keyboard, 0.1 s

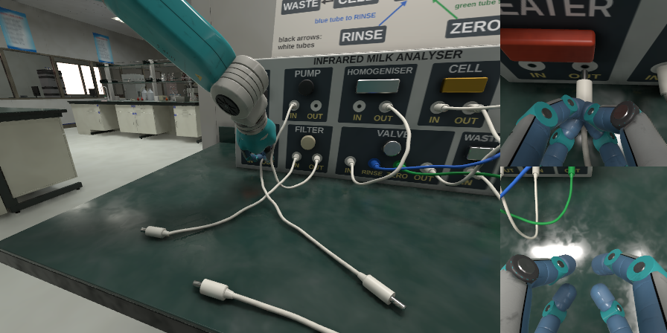R 469 -30 137, 18 82 54, 49 40 -77, 22, tips 0 -18 123, 18 0 123, 0 18 123, -18 0 123. L 32 135 485, 22 68 70, 82 -52 25, 0, tips 0 3 121, 5 0 122, 0 -9 123, -9 0 123. Base. Head 19 19. Camera 197, 0 33 95, 100 0 0

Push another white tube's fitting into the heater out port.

L> w1
